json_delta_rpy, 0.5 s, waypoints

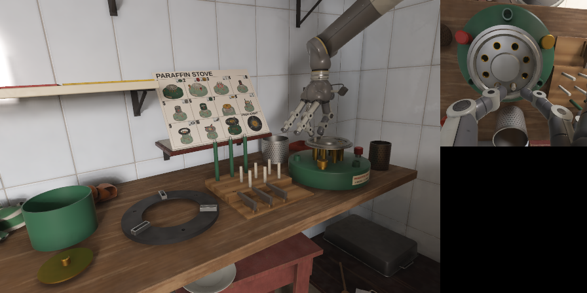R 731 30 168, -1 4 -100, -35 94 4, 23, tips 0 -24 176, 30 124 157, 0 22 178, -30 124 158. Base. Camera -77 487 355, 96 -12 -25, -14 -99 -6

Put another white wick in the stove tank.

{"arm": {"position": {"x": -3.4, "y": 4.5, "z": 12.0}, "thumb": {"thumb_x": 0.0, "thumb_y": -0.2, "thumb_z": 0.0}, "index": {"index_x": 0.0, "index_y": 0.2, "index_z": -0.2}, "middle": {"middle_x": 0.0, "middle_y": -0.1, "middle_z": 0.1}}}
